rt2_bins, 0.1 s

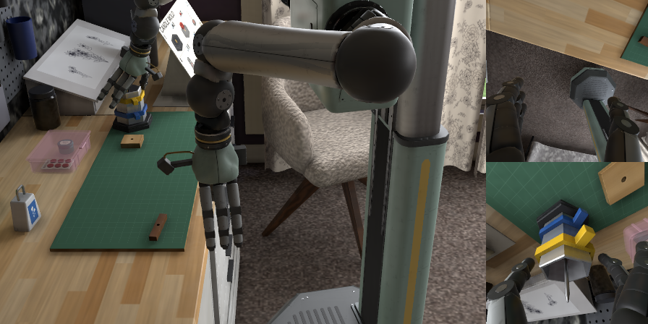R 538 -518 114, 30 -24 -92, 67 75 3, 102, tips 0 -62 145, 23 101 131, 0 58 147, -23 100 131. L 379 340 215, 0 0 -100, 0 -100 0, 126, tips 0 76 145, 23 -74 147, 0 -74 147, -23 -74 147. Base. Camera 470 1270 841, -13 -86 -49, -99 17 -3

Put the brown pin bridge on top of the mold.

0 128 128 131 128 128 128 53 128 128 128 128 128 128 128 128 128 128 128 128 128 128 128 128 128 128 0 128 128 128 128 128 128 128 128 128 128 128 128 128 128 128
